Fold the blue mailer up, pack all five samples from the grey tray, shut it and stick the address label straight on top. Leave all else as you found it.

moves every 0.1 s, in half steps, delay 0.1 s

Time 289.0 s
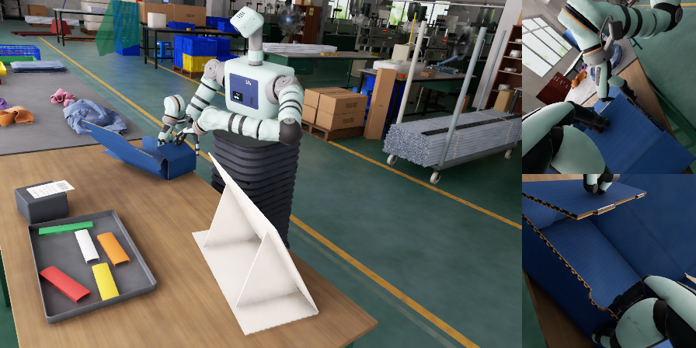C524 R414656641513597519449523417000t513530604i518543605m502543603e422647714 L441639609486598510583517448081t512511603i518413605m504410606e535599571

Rt500499499i500502499m499503500
Rt500495500i500507500m499506501 Lm499499499
Rt500489500i500516500m500512502
Rt500485501i500520500m500516502
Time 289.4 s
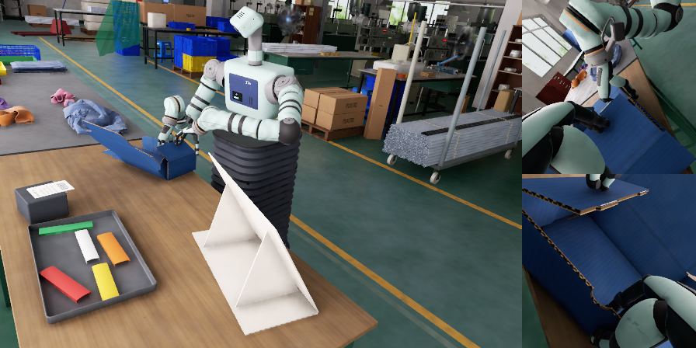C524 R414656641513597519449523417007t513527604i518547605m501547603e422648715 L441639609486598510583517448081t512511603i518413605m504410605e535599571

Rt500483500i500520500m502518502
Rt500482500i500518500m502519501
R499498503i500512500m502515500
R500498504i500507500
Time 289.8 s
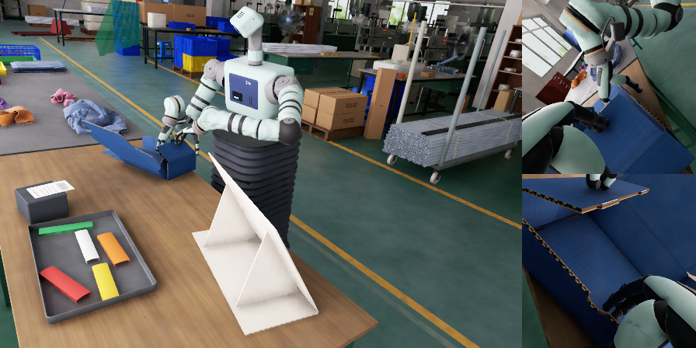C524 R414656641513597519449523417049t513508605i518571605m502569605e422648715 L441639609486598510583517448081t512511603i518413605m504410605e535599571

R500496504 Lm499500500
hold
hold
Lm500501501
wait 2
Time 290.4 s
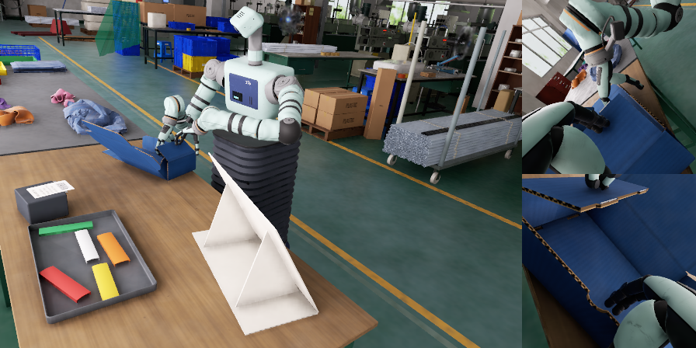C524 R414656642513597519449523417060t513503604i518575605m503575605e422648715 L441639609486598510583517448081t512511603i518413605m503410605e535599571

hold
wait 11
Lm499502500
hold
hold
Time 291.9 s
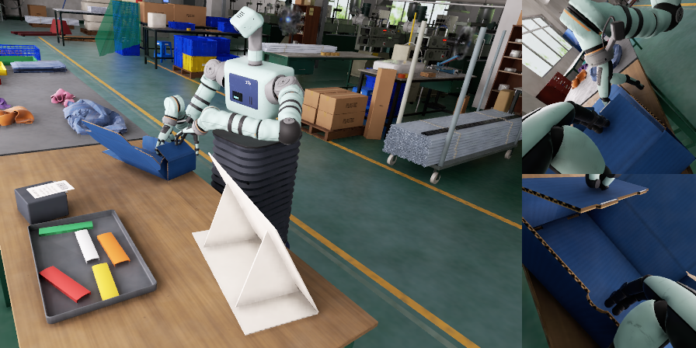C524 R414656642513597519449523417060t513503604i518575605m503575605e422648715 L441639609486598510583517448081t512511603i518413605m503410605e535599571

Lm500501500
R501498502
hold
Lm500500501
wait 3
R501478506497492502500 Lm501500500
R500458512493484504500
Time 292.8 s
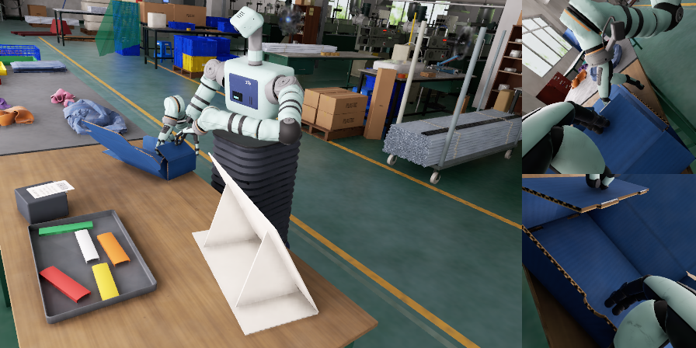C524 R414656642513597519449523417060t513503604i518575605m503575605e422648715 L441639609486598510583517448081t512511603i518413605m503411606e535599571

R496450514489476504500
R491450512487470505500 Lm500499499
R484458509488468502500
R481466504488468500500
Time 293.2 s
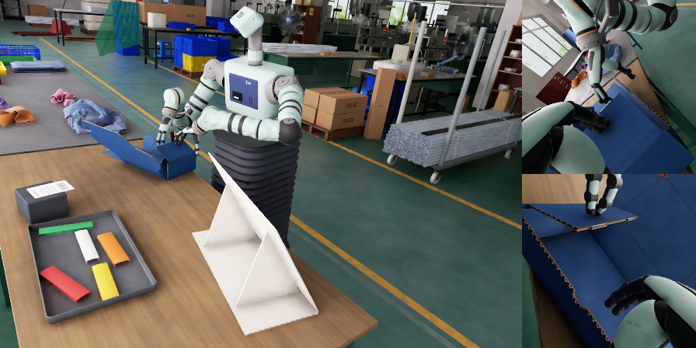C524 R413647644507599513464515408060t513503604i518575605m503575605e418646717 L441639609486598510583517448081t512511603i518413605m503411605e535599571

R480468502487468501500
R479470503487468501500e489494504
R476476502489466497500e489494501
R471484502491466496500e487490501 Lm501499501
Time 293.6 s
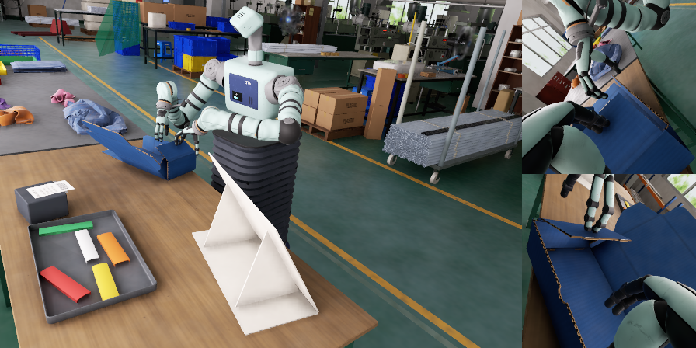C524 R408640644504600505488505401060t513503604i518575605m503575605e414644719 L441639609486598510583517448081t512511603i518413605m503410605e535599571

R467490502494466497500e483488498
R466494501495466496500e481488495
R464494502494468494500e479484491
R462492501494468494500e478482489
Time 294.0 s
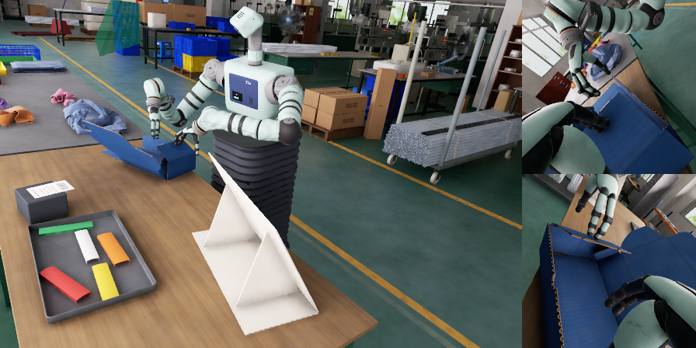C524 R401638644507600501515500401060t513503604i518575605m503575605e410641719 L441639609486598510584517448081t512511603i518413605m504410605e535599571

R463492500494466497500 Lm500501500
R462494498494466497500
R462494498495466496500
R463494500495466496500
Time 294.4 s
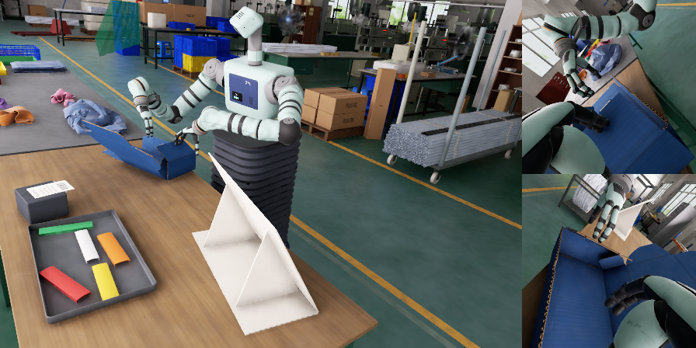C524 R392637643511599498540494409060t513503604i518575605m503575605e404636716 L441639609486598510583517448081t512511603i518413605m504410605e535599571

R466496496494468494500
R468500493496468493500e479466466 Lm499501500
R472504486499466494500e480462456
R472506479500466496500
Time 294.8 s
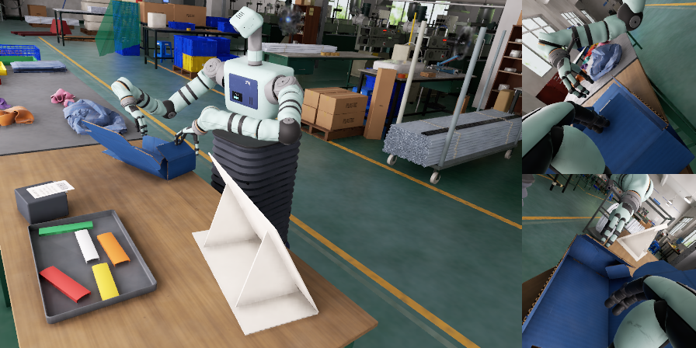C524 R384637642517599499562488422060t513503604i518575605m503575605e398629712 L441639609486599510583517448081t512511603i518413605m504410605e535599571

R471514473500468496500
R473522469500470496500
R485538465501482497500e500458438
R494550464500494500500
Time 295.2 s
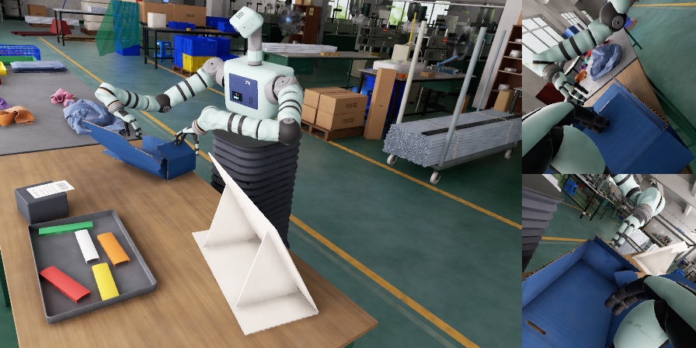C524 R378641636522598503579484441060t513503604i518575605m503575605e395618699 L441639609486599510583517448081t512511603i518413605m503410605e535599571

R499546470
R503532480
R502514492 Lm500500501
hold
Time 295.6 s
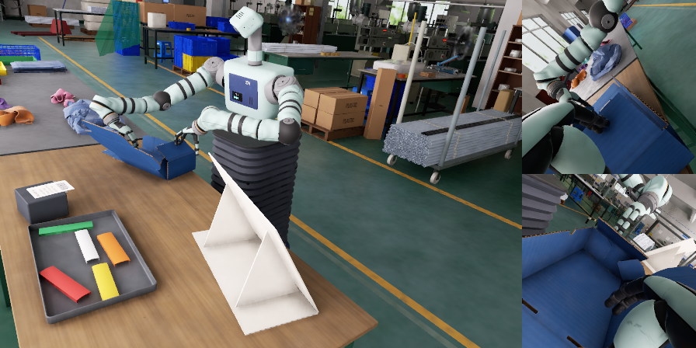C524 R377651629523597504581484443060t513503604i518575605m503575605e397614690 L441639609486598510583517448081t512511603i518413605m503410605e535599571

R502498503501500502500
hold
hold
hold
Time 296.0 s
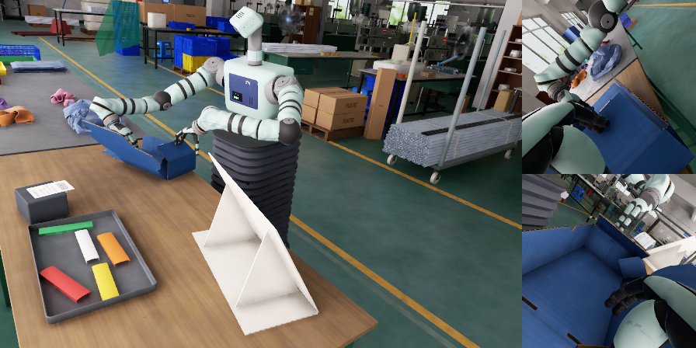C524 R377652629522597504581485443060t513503604i518575605m503575605e397614689 L441639609486598510583517448081t512511603i518413605m503410606e535599571

hold
R502494503
hold
Lm501501499
hold
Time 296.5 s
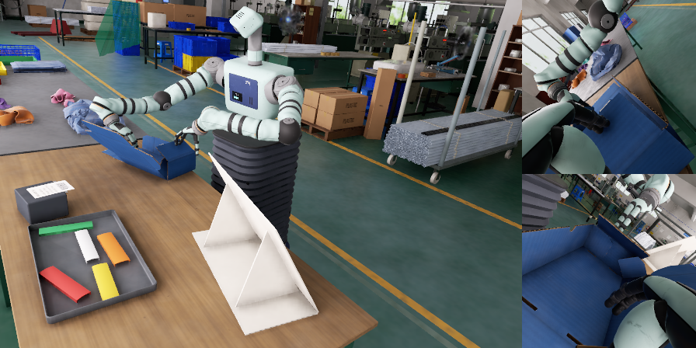C524 R377651629522598504581485443060t513503604i518575605m503575605e397614690 L441639609486598510583517448081t512511603i518413605m503410606e535599571

hold
hold
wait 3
Lm500499501
hold
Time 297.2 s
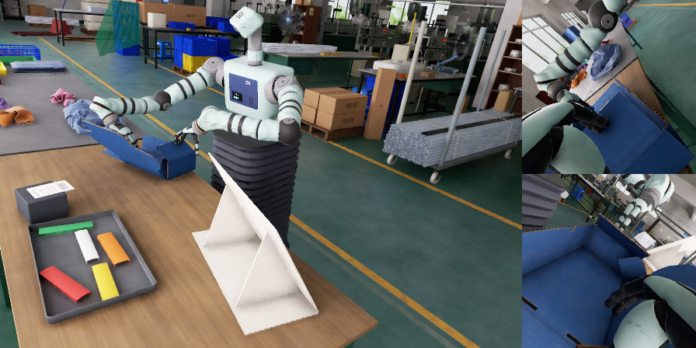C524 R377651629522598504581485443060t513503604i518575605m503575605e397614690 L441639609486599510584517448081t512511603i518413605m504411605e535599571

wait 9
Lm499500500
hold
hold
Rt500501500i500499500m500499500
Rt500506500i500495500m500495500
hold
Rt500506500i500495500m500495500
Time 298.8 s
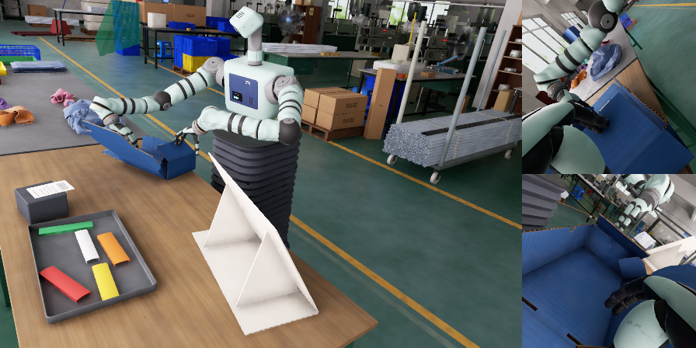C524 R377651629522598504581485443057t513504604i518574605m503574605e397614690 L441639609486598510583517448081t512511603i518413605m503410605e535599571

Rt500505500i500495500m500495500
Rt500505500i500495500m500495500
Rt500505500i500495500m500495500
Rt500504500i500495500m500495500
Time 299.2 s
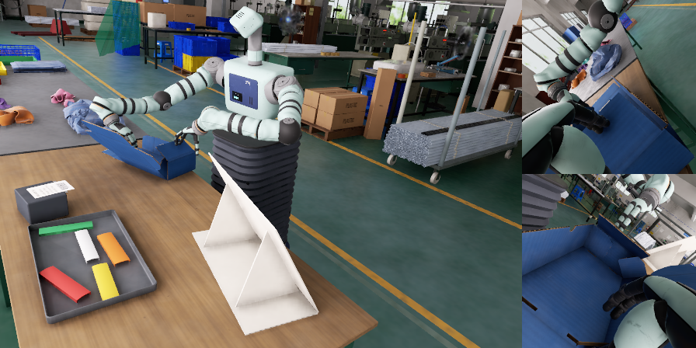C524 R377651629522598504581485443045t513510604i518568605m503568605e397614690 L441639609486598510583517448081t512511603i518413605m503411605e535599571

Rt500504500i500495500m500495500
Rt500504500i500495500m500495500
Rt500504500i500495500m500495500
Rt500504500i500495500m500495500
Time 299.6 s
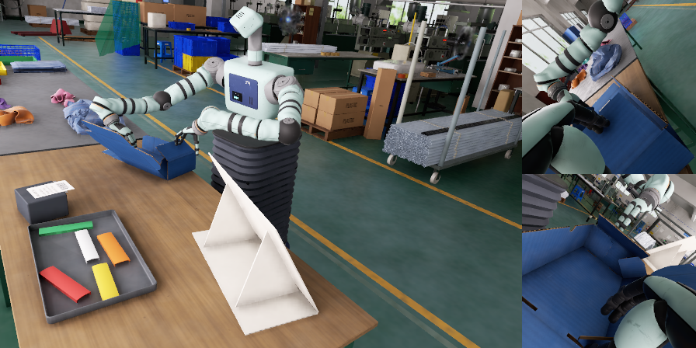C524 R377651629522598504581485443034t513515604i518562605m503562605e397614690 L441639609486598510583517448081t512511603i518413605m503410605e535599571

Rt500504500i500495500m500495500 Lm500499499
Rt500504500i500495500m500495500
Rt500505500i500495500m500495500
Rt500505500i500495500m500495500 Lm500499500
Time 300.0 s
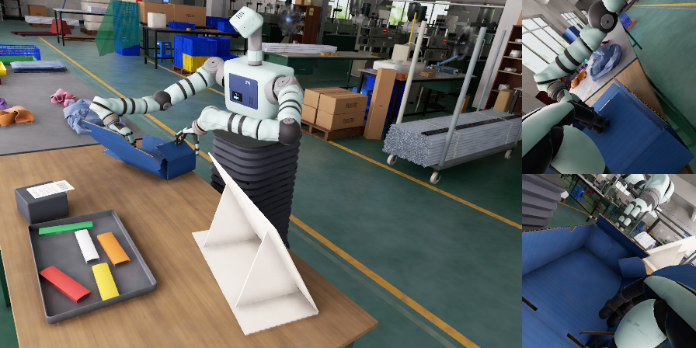C524 R377651629522598504581485443025t513519605i518556605m503556605e397614690 L441639609486599510583517448081t512511603i518413605m503410605e535599571

Rt500505500i500495500m500495500
Rt500505500i500495500m500495500
Rt500505500i500494500m500495500
Rt499505500i500494500m500495500 Lm500499501
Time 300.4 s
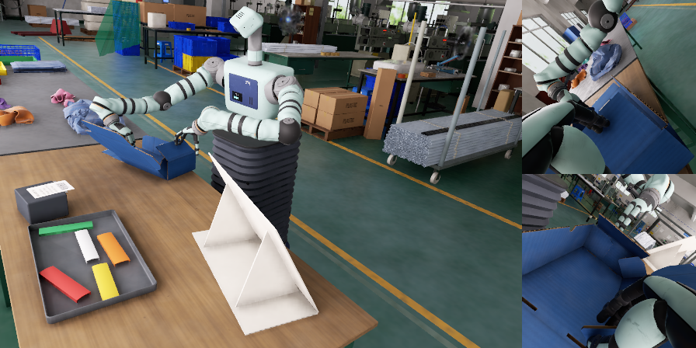C524 R377651629522598504581485443014t513523605i518550606m503550605e397614690 L441639609486599510583517448081t512511603i518413605m504410605e535599571

Rt499506500i500494500m500495500
Rt500506500i500495500m500495500
Rt500506500m500496500
Rt500502499i500497499m500499500
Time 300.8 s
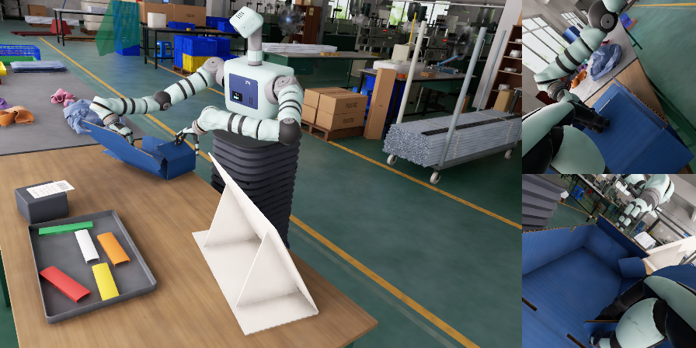C524 R377651629522598504581485443002t513529605i518544606m503544605e397614690 L441639609486598510583517448081t512511603i518413605m504410606e535599571

Rt501512496i499492497m501496498
Rt502522490i499487494m501493496
Rt504528487i498484492m501492495
hold
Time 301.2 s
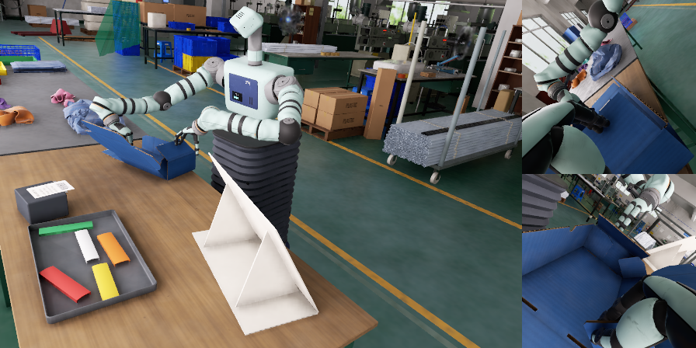C524 R377651629522598505581485443000t512531605i516540605m504543605e397614690 L441639609486598510583517448081t512511603i518413605m504410606e535599571

Rt504528487i500484492m500491496 Lm500500499
Rt504527487m500491495
hold
R506498506496504505500 Lm500501500
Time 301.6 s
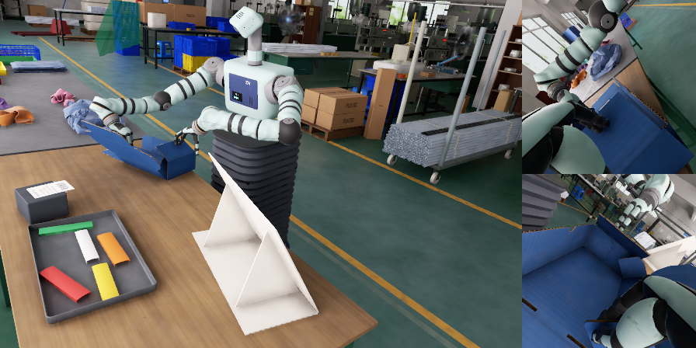C524 R377651629522598504581485443000t512532604i517541605m503543605e397614690 L441639609486598510583517448081t512511603i518413605m504410605e535599571

R510502510491508509500
R515504515490510515500
R519506514489514518500 Lm499501501
R522510511487516519500
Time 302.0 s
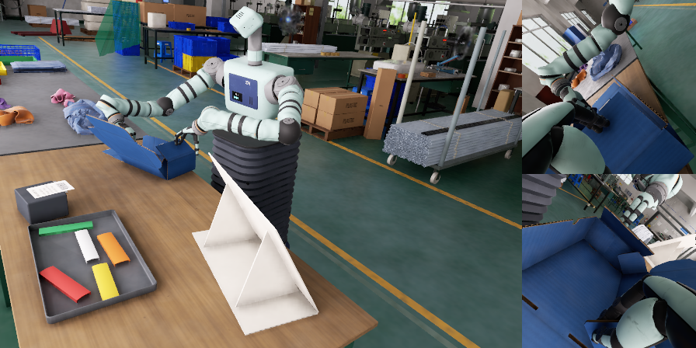C524 R379652630513599497578489439000t512532604i517541605m503543605e399622696 L441639609486598510583517448081t512511603i518413605m504410605e535599571

R523514508487516519500
R522514506488514520500
R521514504490514519500
R520514503490516519500
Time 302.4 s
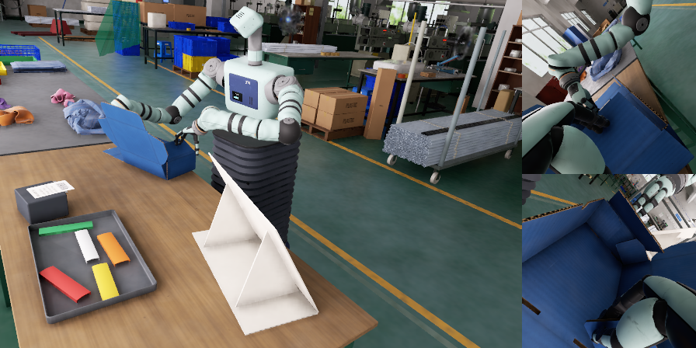C524 R383655631496599488572494431000t512532604i517541605m503542605e406634705 L441639609486598510583517448081t512511603i518413605m503410605e535599571

R519516501490516519500
R514514501494514517500
R509510500495510512500e531520501
R504504500497504506500 Lm501500500
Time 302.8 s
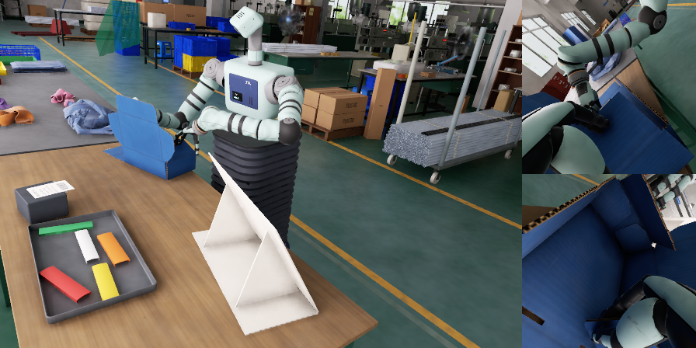C524 R386659631481597483564499423000t512531604i517541605m503542604e414642710 L441639609486598510583517448081t512511603i518413605m503411605e535599571

hold
hold
hold
Rm501493497
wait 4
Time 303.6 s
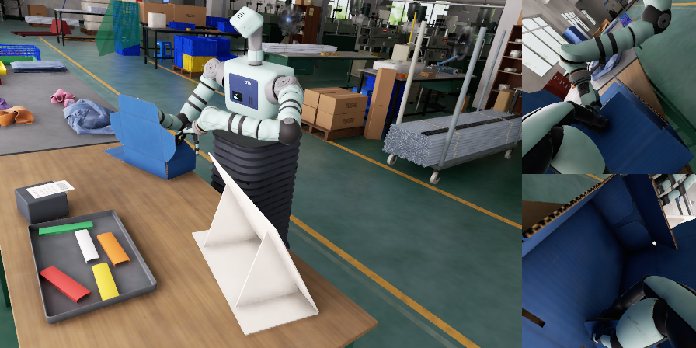C524 R386659631478596482563499422000t513531604i517541605m504542605e417644710 L441639609486598510584517448081t512511603i518413605m503411605e535599571

hold
Lm500500501
hold
hold
Lm500499500
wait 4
Lm501499499
hold
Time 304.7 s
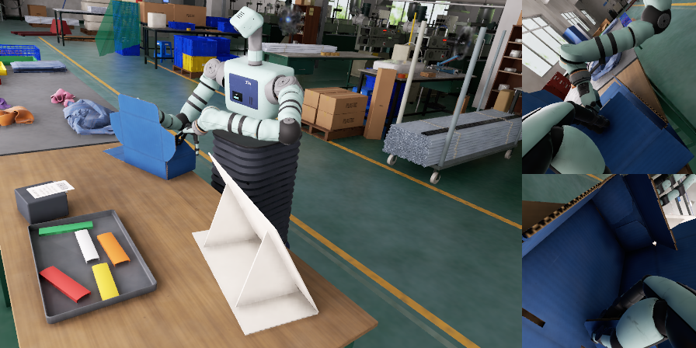C524 R386659631478596482563499422000t513531604i517541605m504542605e417644710 L441639609486599510583517448081t512511603i518413605m503410606e535599571

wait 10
Rt505527486 Lm500499500
hold
hold
hold
hold
hold
hold
Lm499500500
Lm499500501
hold
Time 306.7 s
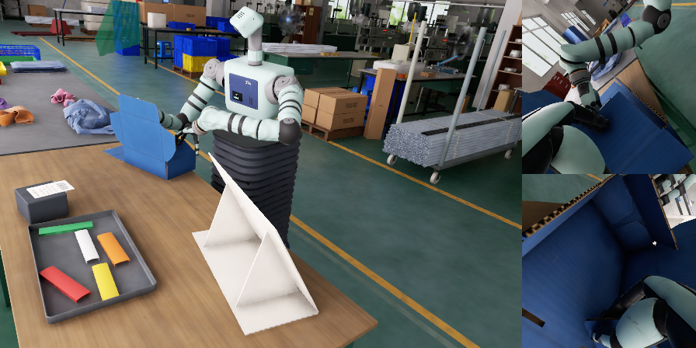C524 R386659631478596482563499422000t513532604i517541605m504542605e417644710 L441639609486599510584517448081t512511603i518413605m504410605e535599571

hold
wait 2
Lm500499500
hold
R503502501 L495500503499500498500t500490501i500505500m500505499
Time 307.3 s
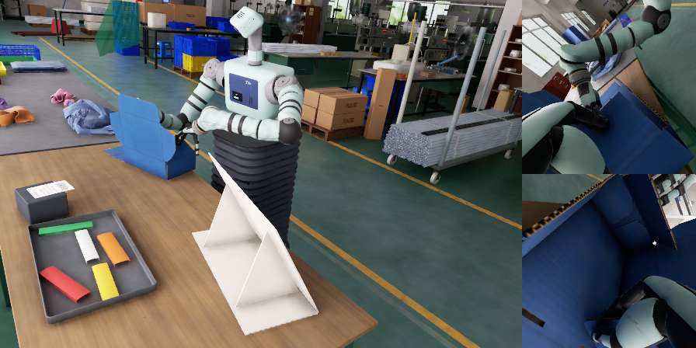C524 R386659631478596482563499422000t513532604i517541605m504542605e417644710 L441639609486598510583517448081t512511603i518413605m503410606e535599571

R501504502 L483504507498502497500i500511500m500511499
R501504502 L478506510498502497500t500491501i500510500m500511499
L481506511496502497500t500494500i500506499m500506500
L483508510495500496500t500496500m500505500
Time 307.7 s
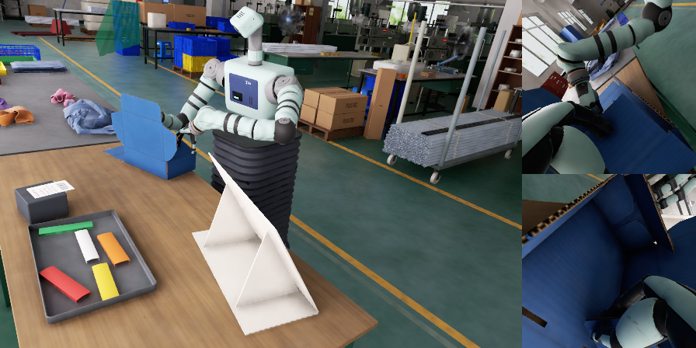C524 R386660631478596482563499422000t513532604i517541605m504542605e417644710 L438640610488599509583515446066t512501604i518424606m504421605e531600571

L484510509496500493500t500494500i499500500m500502500
L487514505495500491500t500499501i500499500m500502501
L489518501493500492500t500499500
L493518499494500494500t500501500
